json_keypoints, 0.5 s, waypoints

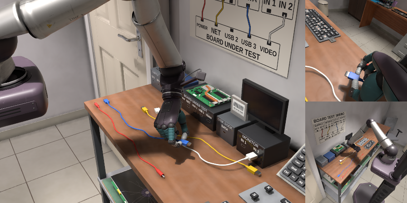R 479 -170 50, 18 -33 -93, -86 -51 1, 4, tips 18 33 106, 19 60 108, 6 44 63, -10 42 56, -22 41 51. Base. Camera 45 -872 637, 39 79 -47, 88 -47 -5
{"arm": {"points": [458.0, -131.2, 161.6, 489.8, -164.3, 50.1, 469.0, -176.5, 50.4], "thumb": [18.2, 33.0, 106.0], "index": [18.7, 59.7, 107.8], "middle": [6.3, 44.5, 62.7], "ring": [-9.7, 42.2, 56.2], "little": [-21.6, 41.3, 51.4]}, "base": [0.0, 0.0, 0.000]}

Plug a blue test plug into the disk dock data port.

{"arm": {"points": [498.3, -143.8, 173.1, 541.8, -156.7, 61.6, 533.1, -174.7, 62.1], "thumb": [18.4, 40.5, 101.9], "index": [20.2, 50.3, 102.5], "ring": [-9.9, 42.0, 56.4], "little": [-21.0, 40.8, 52.1]}, "base": [0.1, 0.0, 0.000]}
